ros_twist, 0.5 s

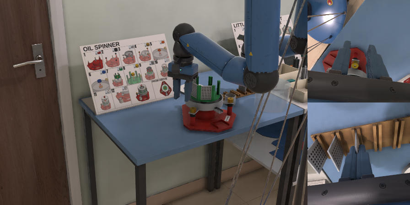R 381 -368 56, 13 -5 -99, 35 94 0, 4. L 337 172 183, 0 0 -100, 99 17 0, 32. Base. Camera -423 1219 749, 59 -69 -42, -76 -65 -1

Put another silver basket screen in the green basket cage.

right_twist: {linear: {x: 0.000, y: 0.002, z: 0.023}, angular: {x: 0.00, y: 0.00, z: 0.01}}
right_gripper: {position: 0.000}
left_twist: {linear: {x: 0.000, y: 0.000, z: 0.000}, angular: {x: 0.00, y: 0.00, z: 0.00}}
left_gripper: {position: 0.032}
cmd_vel: {linear: {x: 0.000, y: 0.000}, angular: {z: 0.000}}
